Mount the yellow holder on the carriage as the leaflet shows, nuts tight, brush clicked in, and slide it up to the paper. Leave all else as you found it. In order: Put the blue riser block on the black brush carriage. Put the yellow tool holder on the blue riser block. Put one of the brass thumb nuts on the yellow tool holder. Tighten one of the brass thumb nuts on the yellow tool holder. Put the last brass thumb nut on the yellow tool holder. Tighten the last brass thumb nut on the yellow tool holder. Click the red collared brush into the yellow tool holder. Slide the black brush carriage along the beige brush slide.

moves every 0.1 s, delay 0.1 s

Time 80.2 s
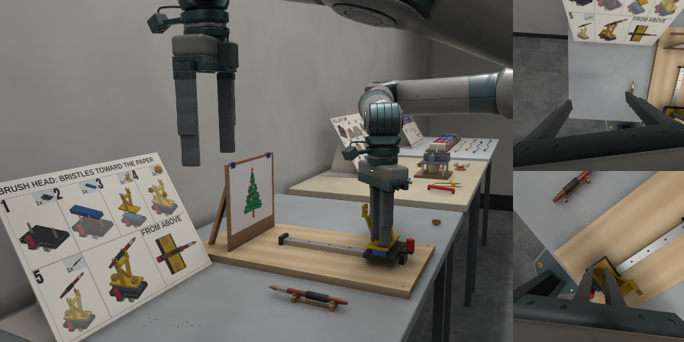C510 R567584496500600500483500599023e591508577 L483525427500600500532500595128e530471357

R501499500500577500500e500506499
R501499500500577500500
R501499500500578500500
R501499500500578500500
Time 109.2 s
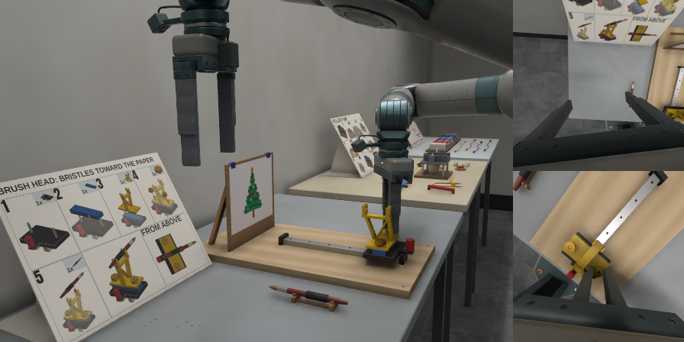C510 R578584515500600500505500600024e612511592 L483525427500600500532500595128e529471357

R501500500500578500500
R501500500500578500500
R501500500500578500500e499506498
R501500500500577500500
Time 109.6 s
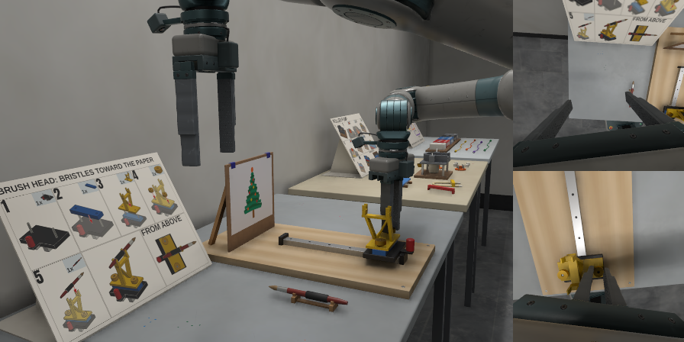C510 R578584515500600500577500563024e612514592 L483525427500600500532500595128e529471357

R501500500500577500500
R501500500500577500500
R501500500500578500500e501505501
R502500500500578500500
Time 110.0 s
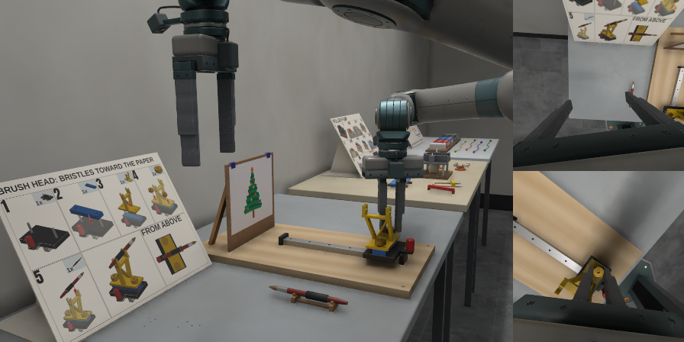C510 R578584515500600500599500485024e612516592 L483525427500600500532500595128e529471357

R502500500500578500500
R502500500500577500500
R502500500500577500500
R502500500500577500500e501506500
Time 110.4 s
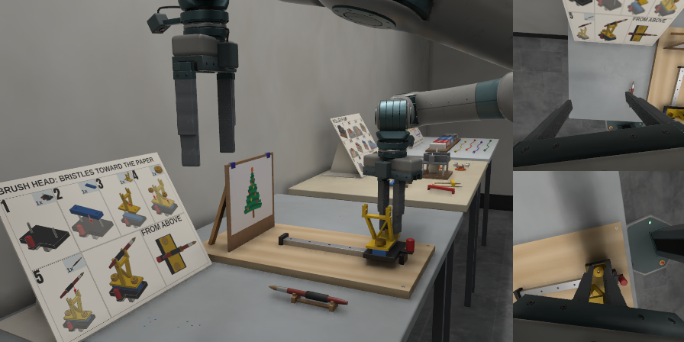C510 R578584515500600500555500417024e612518592 L483525427500600500532500595128e529471357

R502500500500578500500
R502500500500578500500
R502500500500578500500
R502500500500577500500
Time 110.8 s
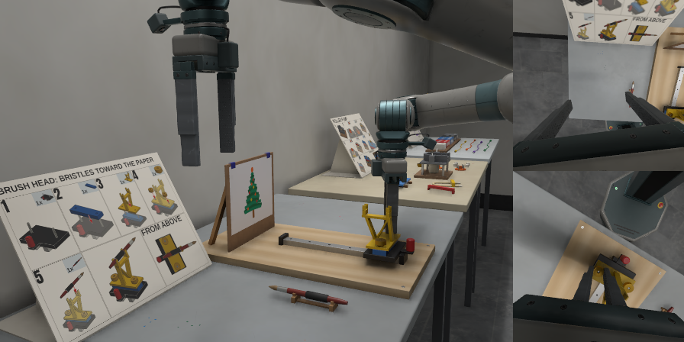C510 R578584515500600500475500403024e613520592 L483525427500600500532500595128e530471357

R502500500500577500500e501507499
R501500500500577500500
R501500500500577500500
R501500500500561500500
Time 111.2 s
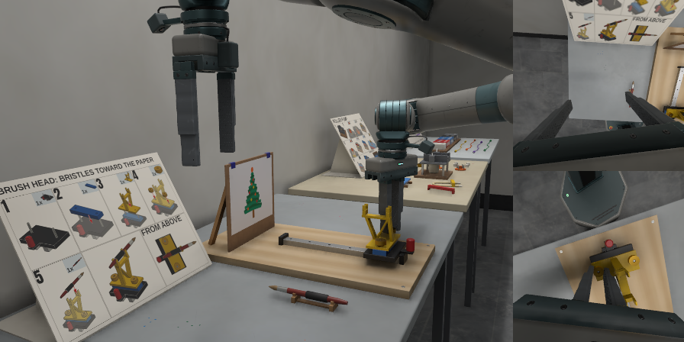C510 R578584515500600500412500453024e613522591 L483525427500600500532500595128e530471357

R501500500500538500500
hold
hold
hold
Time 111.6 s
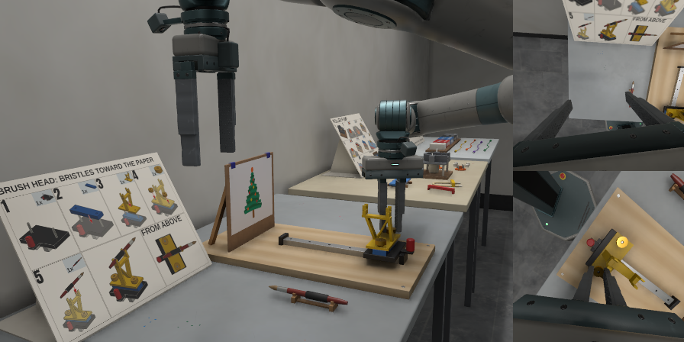C510 R578584515500600500400500504024e614524591 L483525427500600500532500595128e529471357

hold
R501500500499478502510e504489505
R501500499497456503507
R501499499496437505500
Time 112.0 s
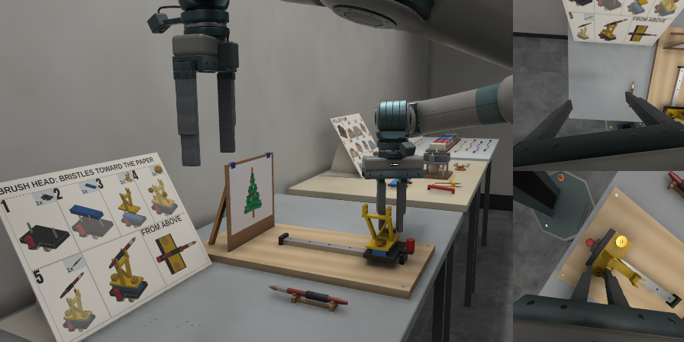C510 R578584515500600500400500502034e614524591 L483525427500600500532500595128e530471357

R501499499497428505500e512492508
R501499500498425505500
R501499500500424505500
R500499499501423505500e502492502
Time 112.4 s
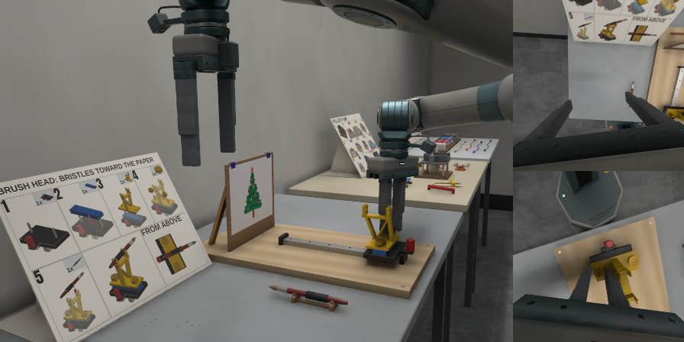C510 R578584515497600495423495436031e617521594 L483525427500600500532500595128e529471357

R501499499502423505500
R501499500503423505500
R501499500503423505500
R501499500503423505500e499491501
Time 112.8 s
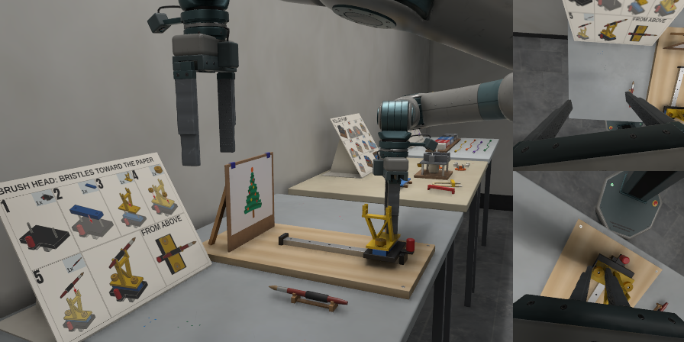C510 R578584515497600494496494400031e618518595 L483525427500600500532500595128e530471357

R501499499503422505500
R501499499503422504500
R501499499503423504500
R501499500503423504500
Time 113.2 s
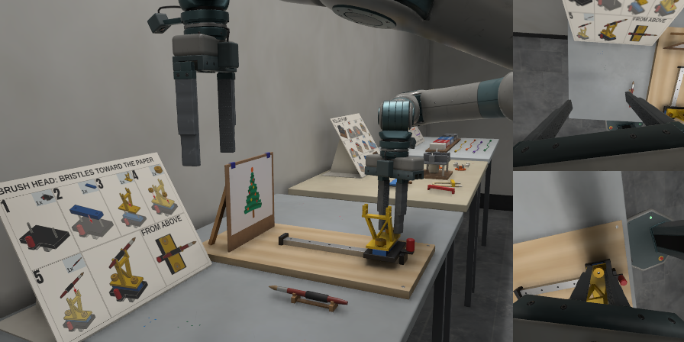C510 R578584515496600494572499430031e617516595 L483525427500600500532500595128e529471357

R501499500502423504500e500493501
R501499500502423504500
R501499500502423505500
R501499500503423505500e499493500
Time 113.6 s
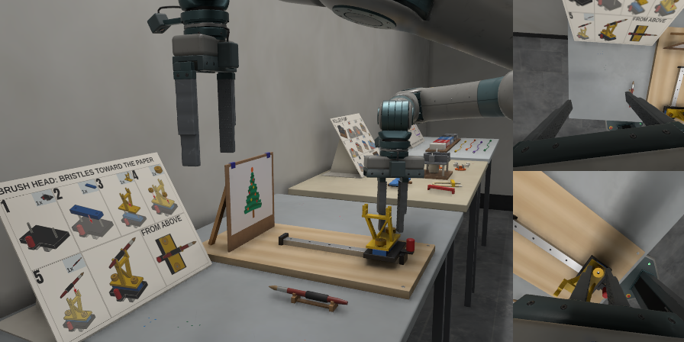C510 R578584515497600494600504506031e617514595 L483525427500600500532500595128e529471357

R501499499503423505500
R500499499503423505500
R501500500503423504500e498492500
R501500500503422504500
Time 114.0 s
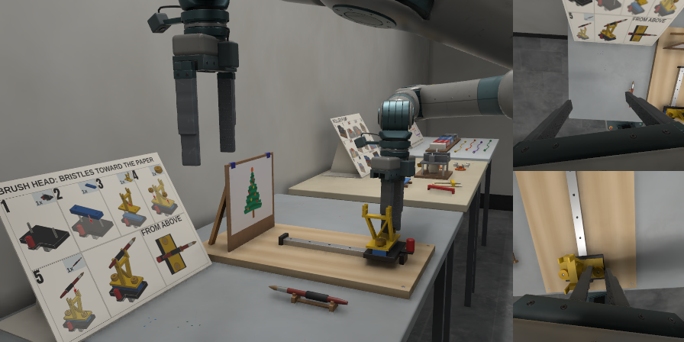C510 R578584515496600494562507578031e617512595 L483525427500600500532500595128e530471357

R501499500504422504500
R501499499504420503500
R501499499505420501500e487490494
R501499500507421499500
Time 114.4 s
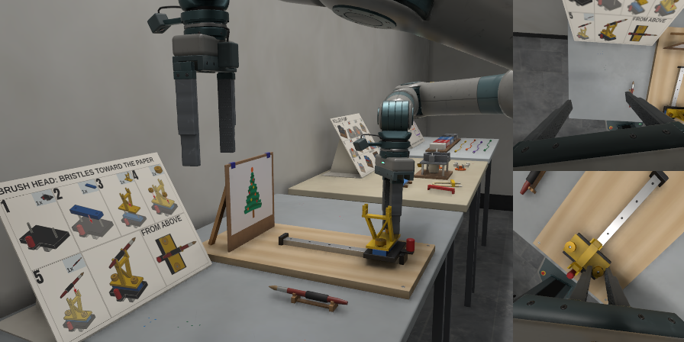C510 R578584515497600495483505598031e616510595 L483525427500600500532500595128e529471357

R501499500506439499500
R500499500504462499500
hold
R501499500
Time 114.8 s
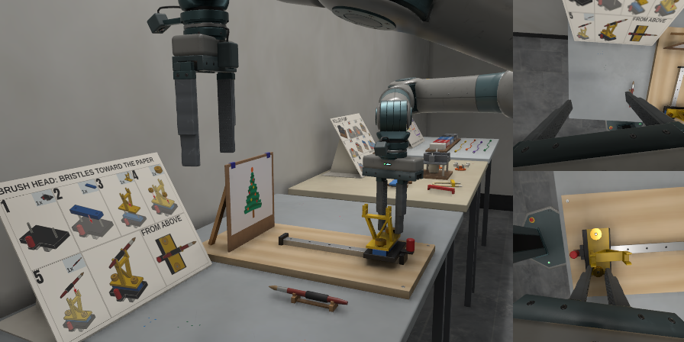C510 R578584515500600500423500564031e612507592 L483525427500600500532500595128e530472357

hold
hold
R501499499500523500469
R501499500500546500500e501502501
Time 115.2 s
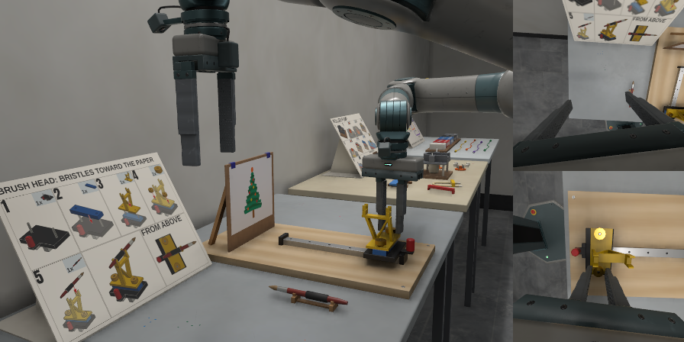C510 R578584515500600500420500559031e611507592 L483525427500600500532500595128e530472357

R501500500500565500500
R501500500500573501500
R501500500500576501500
R501500500500577500500e501508500
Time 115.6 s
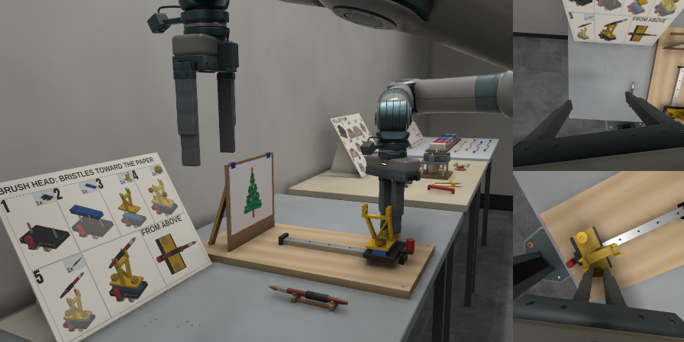C510 R578584515500600500464500593023e611508592 L483525427500600500532500595128e530472357

R501500500500578500500
R501500500500578500500
R501500500500578500500e501505501
R501500500500577500500
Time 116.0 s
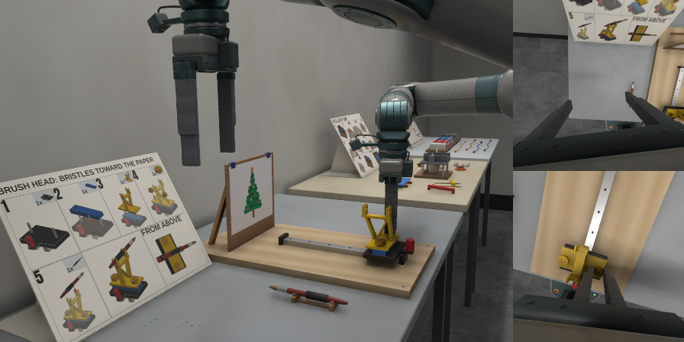C510 R578584515500600500545500589023e612511592 L483525427500600500532500595128e530471357

R501500500500577500500
R501500500500577500500
R501500500500578500500e501507500
R501500500500578500500
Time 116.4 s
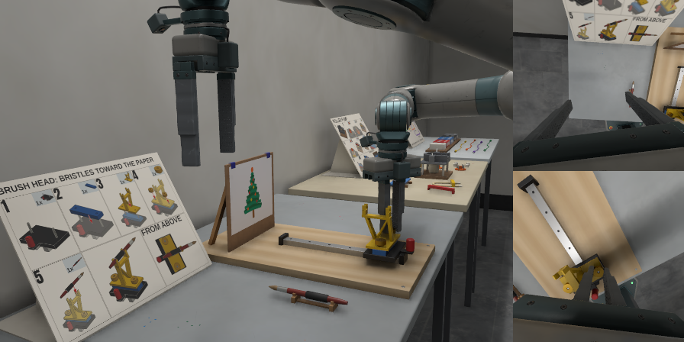C510 R578584515500600500596500527023e612513592 L483525427500600500532500595128e530472357

R501500500500578500500
R501500500500577500500e501506500
R501500500500577500500
R502500500500577500500
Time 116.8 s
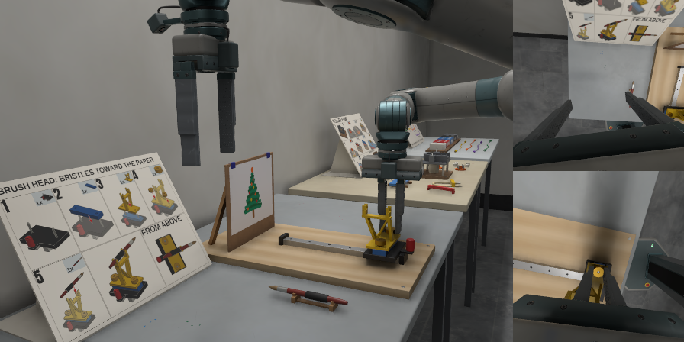C510 R578584515500600500589500455023e612515592 L483525427500600500532500595128e529471357

R502500500500578500500
R502500500500578500500e501506500
R502500500500578500500
R502500500500577500500
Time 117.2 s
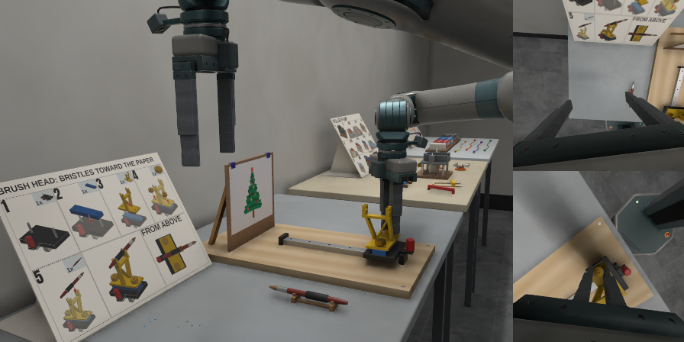C510 R578584515500600500516500401023e613517592 L483525427500600500532500595128e529471357

R502500500500577500500
R502500500500577500500e500507498
R502500500500577500500
R501500500500577500500
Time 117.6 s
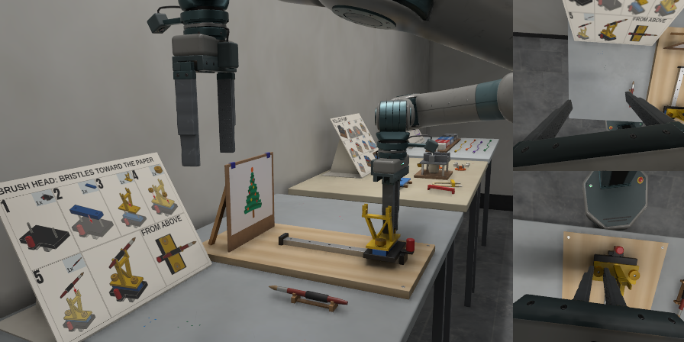C510 R578584515500600500438500422023e613519592 L483525427500600500532500595128e530471357

R501500500500577500500
R501500500500561500500e500506499
R501500500500539500500
hold
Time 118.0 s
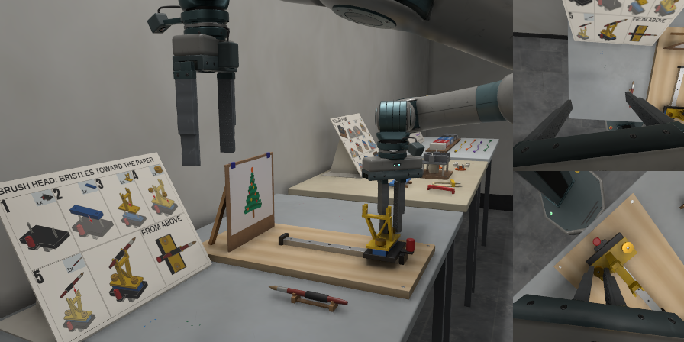C510 R578584515500600500402500482023e613521592 L483525427500600500532500595128e530471357

hold
hold
hold
R501500500498478502510
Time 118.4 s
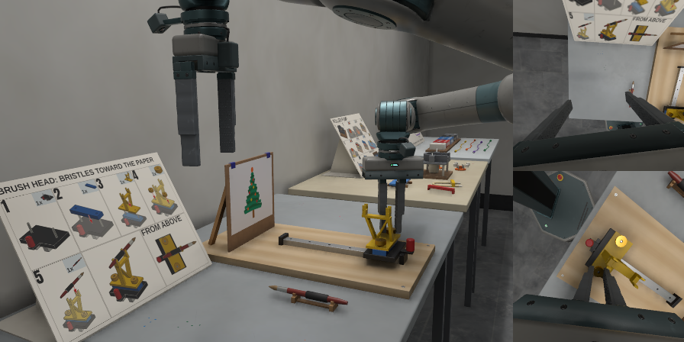C510 R578584515500600500400500506023e613521592 L483525427500600500532500595128e530471357

R501500500497455503507
R501500499496436504500e513496508
R501499499497428505500
R501499499499425505500
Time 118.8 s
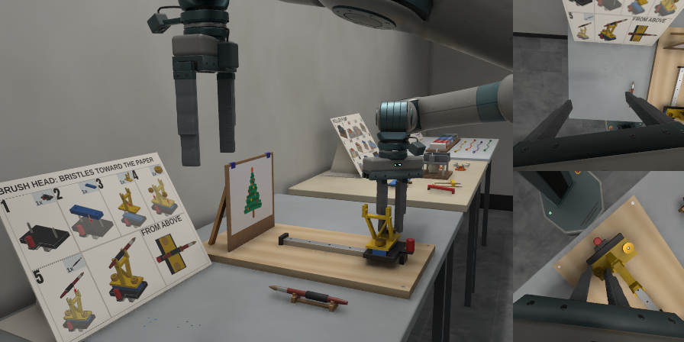C510 R578584515498600497404498471030e616521593 L483525427500600500532500595128e530471357

R501499499500424505500e505493504
R501499499501423505500
R501499500502423505500
R501499500502423505500e500492501
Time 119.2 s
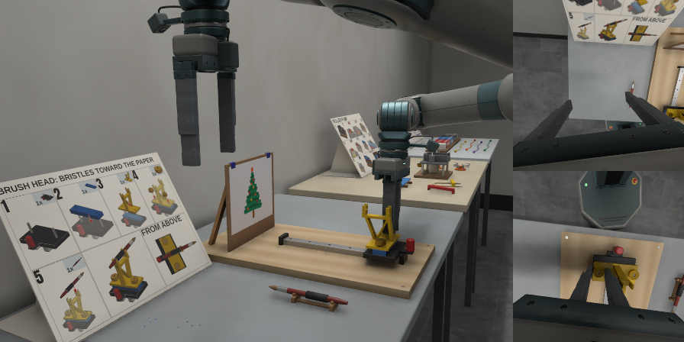C510 R578584515497600494456494411030e618519594 L483525427500600500532500595128e530471357

R501499500503423505500
R501499500503423505500
R501499499503423505500e499493501
R501499499502423505500
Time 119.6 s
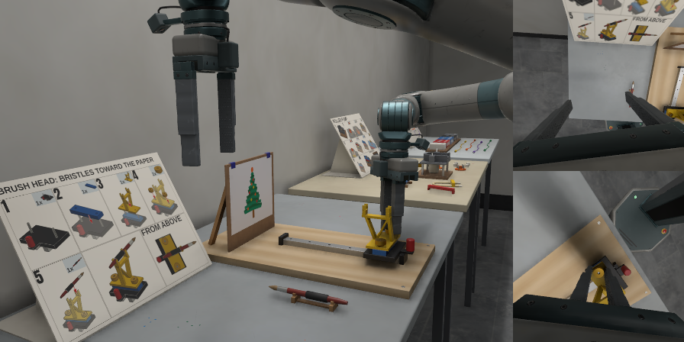C510 R578584515497600494537496407030e618517595 L483525427500600500532500595128e530472357

R501499500503422504500
R501499500503422504500e499494501
R500499500503423504500
R500499500503423505500e498492499
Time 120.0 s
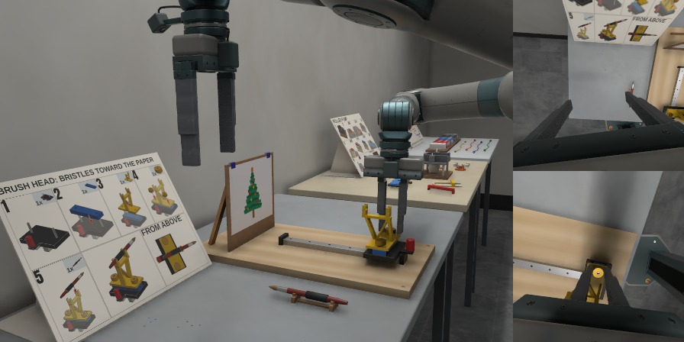C510 R578584515496600494594501465030e617515595 L483525427500600500532500595128e530471357

R501499499502423505500
R501499499502423505500
R501500500503423504500e498492500
R501499500503423504500
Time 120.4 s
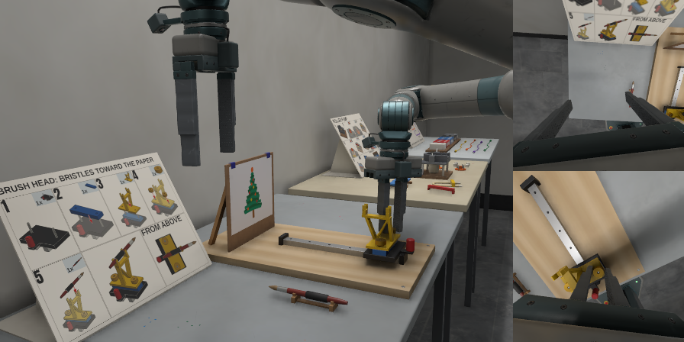C510 R578584515496600494589506546030e617513595 L483525427500600500532500595128e529471357

R501499500503423505500
R501499499503422505500
R501499500503422504500e496492498
R501499500505421503500
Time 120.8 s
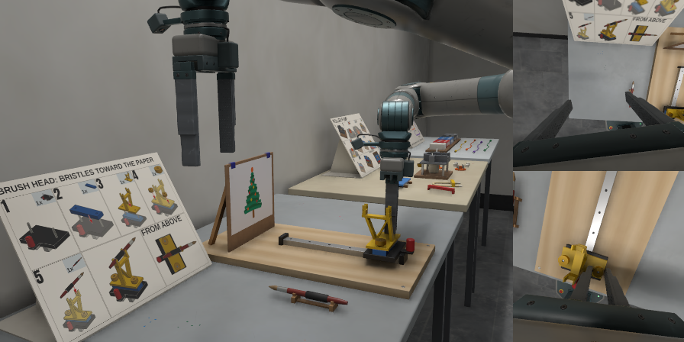C510 R578584515496600494525507597030e617511595 L483525427500600500532500595128e529471357

R501499500506420501500
R501499499507420499500e481489491
R500499499506438499500
R501499500504462499500
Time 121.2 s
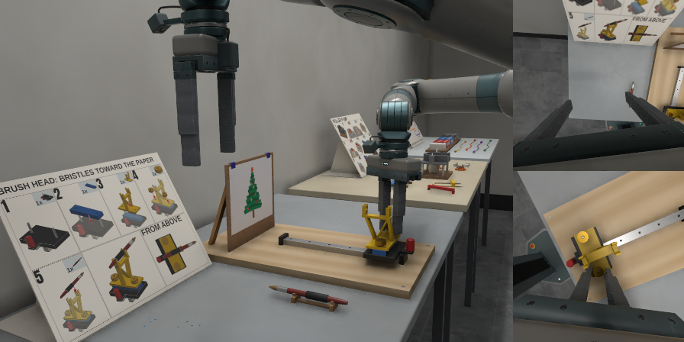C510 R578584515498600497443502582030e614508593 L483525427500600500532500595128e530471357

hold
hold
hold
hold
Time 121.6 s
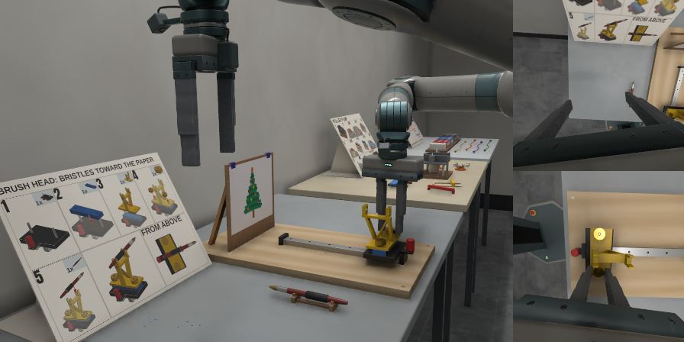C510 R578584515500600500420500560030e611506592 L483525427500600500532500595128e530472357

R501500499500523500470
R501500499500547500500
R501500499500565500500e500507500
R501500500500573500500
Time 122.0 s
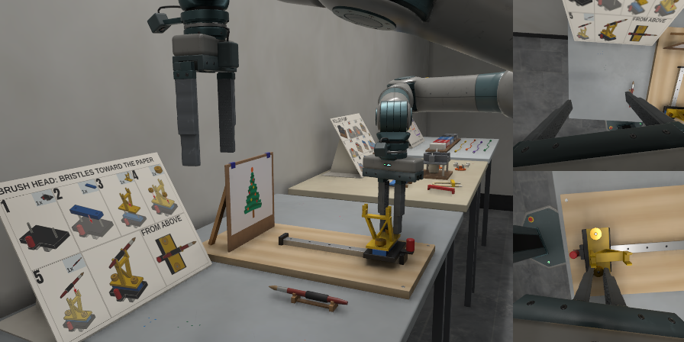C510 R578584515500600500432500573022e611507592 L483525427500600500532500595128e530472357

R501500500500576500500e500505499
R501500500500577500500
R501500500500578500500
R500500500500578501500
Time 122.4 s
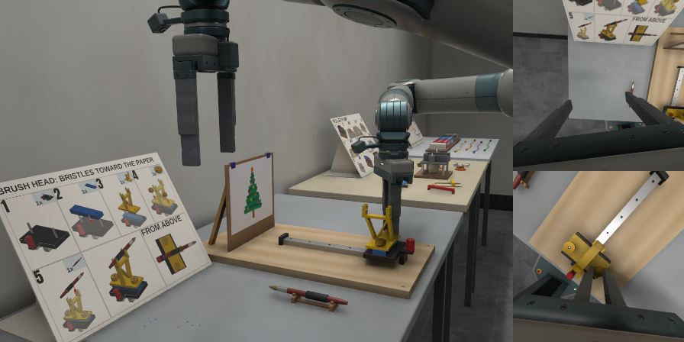C510 R578584515500600500505500600022e611508592 L483525427500600500532500595128e529471357

R500500500500578501500e501505501
R501500500500577501500
R501500500500577500500
R501500500500577500500
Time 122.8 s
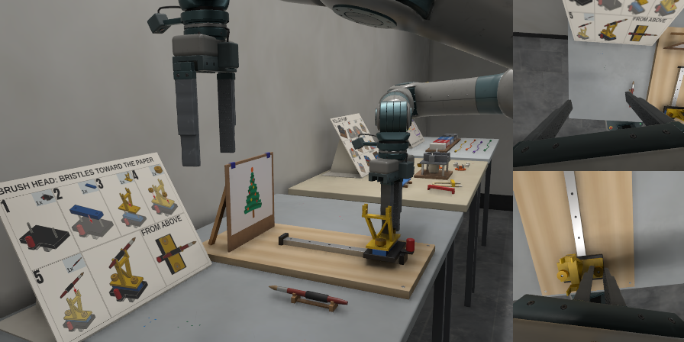C510 R578584515500600500577500563022e611510592 L483525427500600500532500595128e529471357

R501500501500578500500
R501500501500578500500e501508499
R501500501500578500500
R501500501500577500500
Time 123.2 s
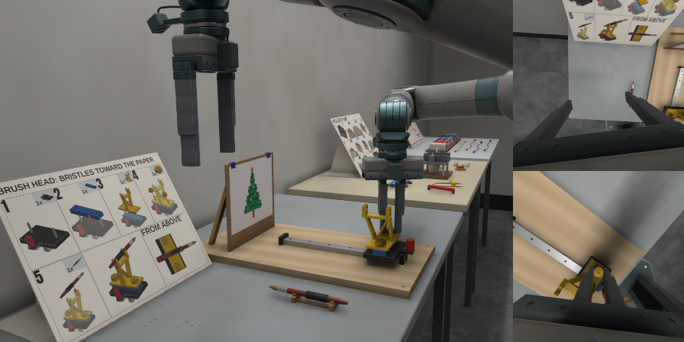C510 R578584515500600500599500485022e612513592 L483525427500600500532500595128e530471357

R501500501500577500500e502505501
R502500501500577500500
R502500500500578500500
R502500500500578500500
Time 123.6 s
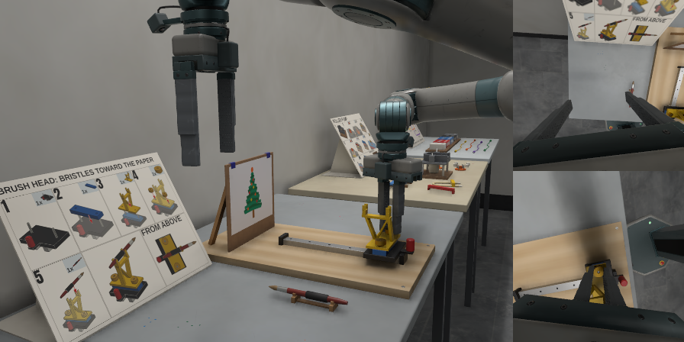C510 R578584515500600500556500417022e612515592 L483525427500600500532500595128e530471357

R502500500500578500500e501507500
R502500500500577500500
R502500500500577500500
R502500500500577500500e500508498
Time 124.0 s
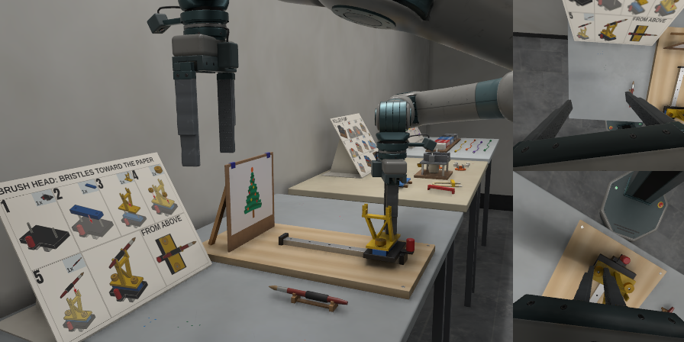C510 R578584515500600500475500403022e613517592 L483525427500600500532500595128e530471357

R502500500500577500500
R502500500500578500500
R502500500500577500500e500507498
R501500500500561500500
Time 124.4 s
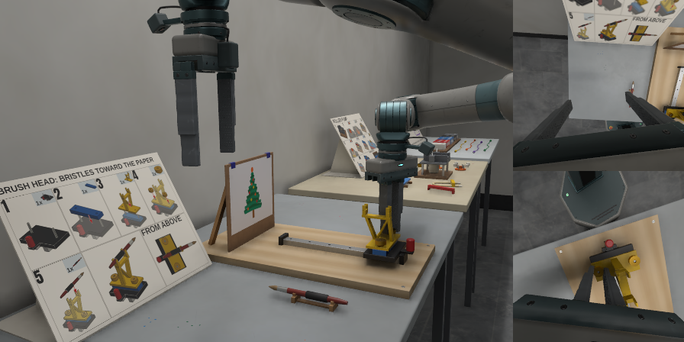C510 R578584515500600500412500453022e613520592 L483525427500600500532500595128e530471357

R501500499500538500500
hold
hold
hold
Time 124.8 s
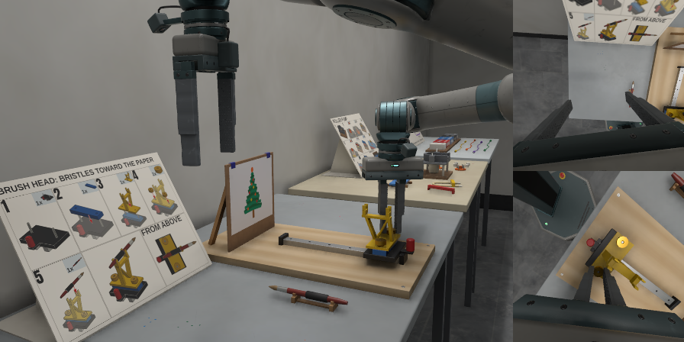C510 R578584515500600500400500504022e613521592 L483525427500600500532500595128e530471357

hold
R501500499498479502510
R501500499497456503508
R501500500496438504500e514494509
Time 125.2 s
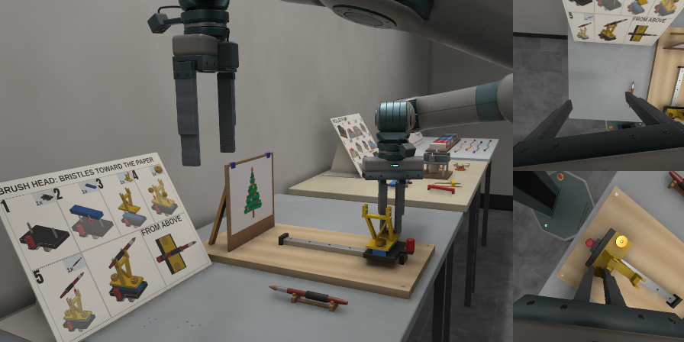C510 R578584515500600500400500502032e613521592 L483525427500600500532500595128e529471357

R501499500497429505500
R501499500498425505500
R501499499500423505500
R500499499502421505500e501493503
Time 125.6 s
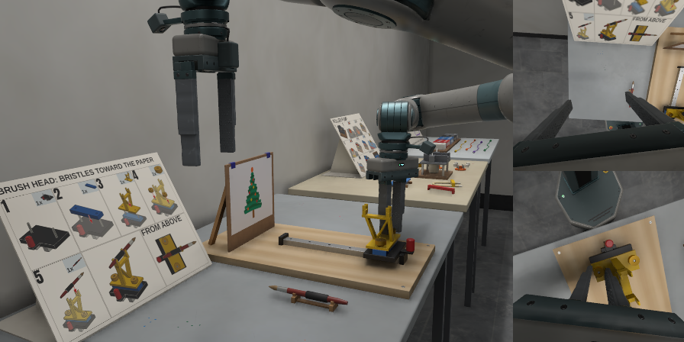C510 R578585515497600495423495437030e617519594 L483525427500600500532500595128e530471357

R500499499502420505500
R501499500502420505500
R501499500502420505500e500493500
R501499500503420505500
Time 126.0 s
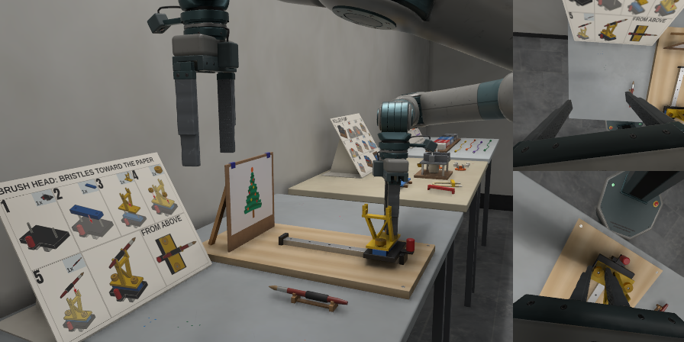C510 R578585515497600494497494400030e617517595 L483525427500600500532500595128e530472357

R501499500503420505500e499492501
R501499500503420505500
R501499500503421505500e498491499
R501499500503421505500
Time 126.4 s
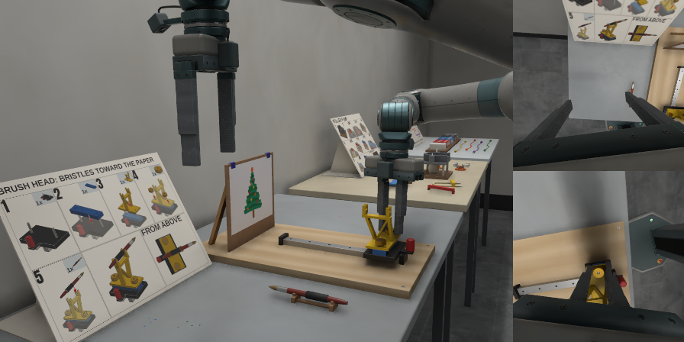C510 R578585515496600494574499433030e617515595 L483525427500600500532500595128e529471357

R501499499503420505500
R501499499502420504500
R501499500503420504500e499492501
R501499500503420504500
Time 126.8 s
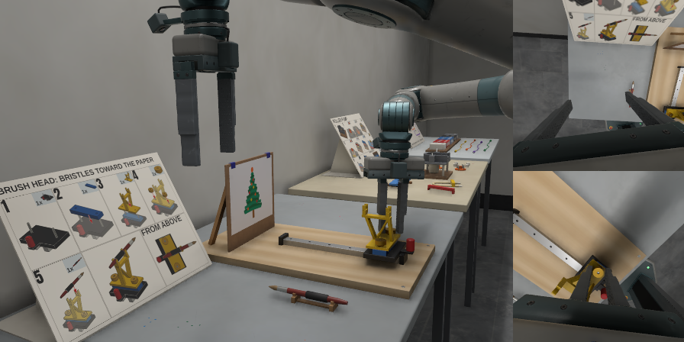C510 R578585515496600494599505513030e617513595 L483525427500600500532500595128e529471357

R501499500503420505500
R501499499503420505500e499492501
R501499499503420505500
R501499500503420504500
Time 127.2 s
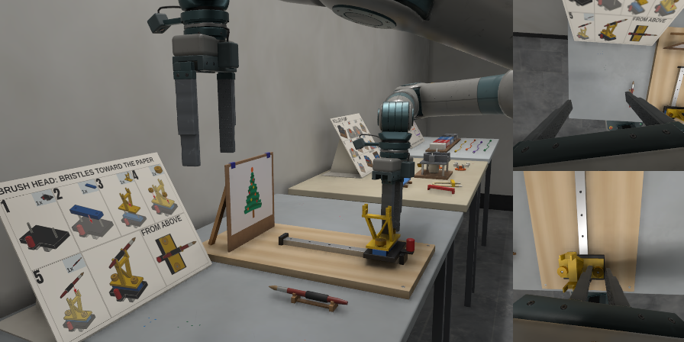C510 R578585515496600494554507584030e617511595 L483525427500600500532500595128e529471357

R501499500504420503500e493492496
R500500500506420501500
R500499499507421500500
R501499499506437499500e483490491
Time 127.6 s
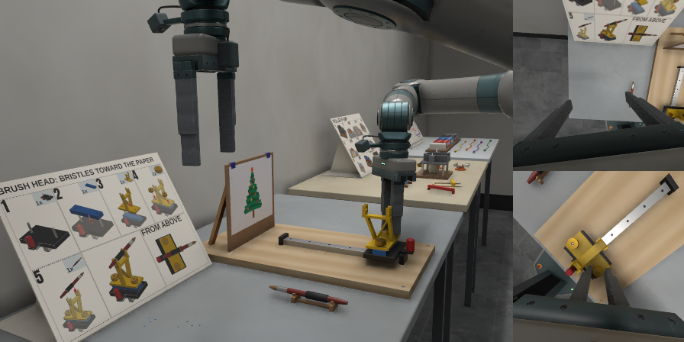C510 R578585515497600495471504596030e615508594 L483525427500600500532500595128e530471357

R501499500504461499500
R501499500
hold
hold
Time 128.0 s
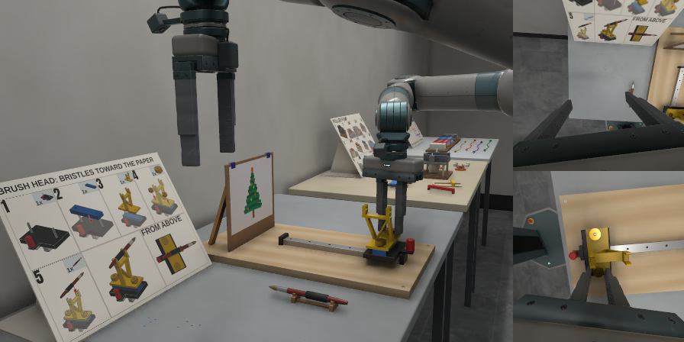C510 R578585515500600500426500567030e611505592 L483525427500600500532500595128e529471357

hold
R501499500500523500470
R501499499500546500500
R501499500500565500500e501506501
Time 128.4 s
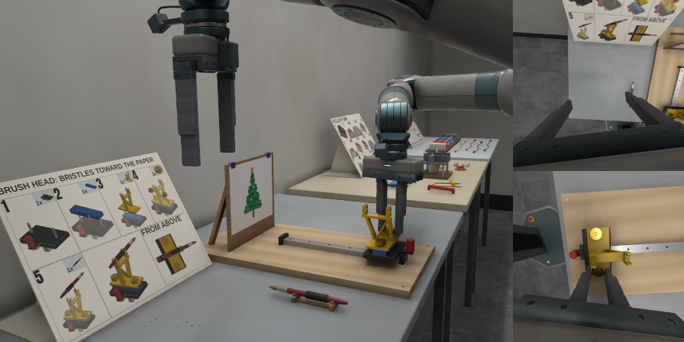C510 R578585515500600500428500569022e611506592 L483525427500600500532500595128e530471357

R501499499500573500500
R501499500500576500500
R501499500500577500500e500507499
R501499500500578500500
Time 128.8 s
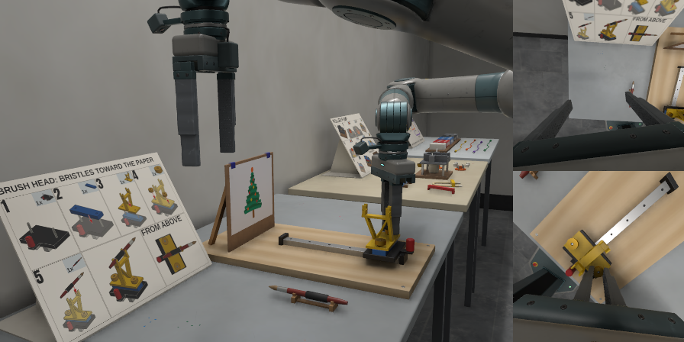C510 R578585515500600500492500600022e611508592 L483525427500600500532500595128e530472357

R501499500500578500500
R501499500500578500500e500506499
R501499500500577500500
R501499500500577500500
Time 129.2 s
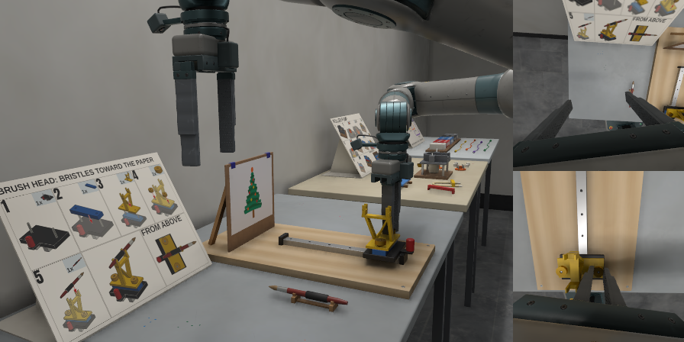C510 R578585515500600500569500572022e611510592 L483525427500600500532500595128e529471357

R501499500500577501500e501507500
R501500500500578501500
R501500500500578500500e500505499
R501500500500578500500
